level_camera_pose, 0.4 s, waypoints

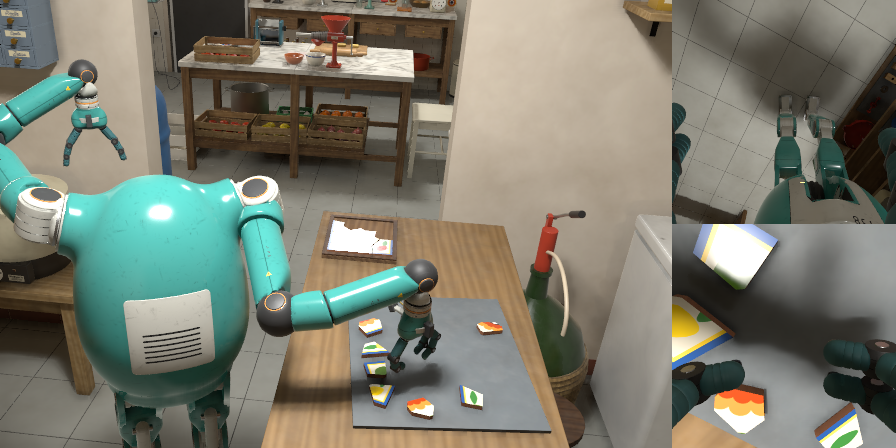R 209 925 1124, 2 100 5, 74 -5 67, 48, tips 0 -33 130, 12 31 131, -12 32 131. L -643 679 1655, 0 100 0, 95 0 32, 126, tips 0 75 145, 12 -74 147, -12 -74 147. Base. Camera 993, 2 46 89, 100 -4 0
R552731531502600505574495567048t500500500i500500500m500500500 L339670664500600500595500532126t500500500i500500500m500500500 B500500500

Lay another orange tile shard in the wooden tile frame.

R556735510501600500577499563048
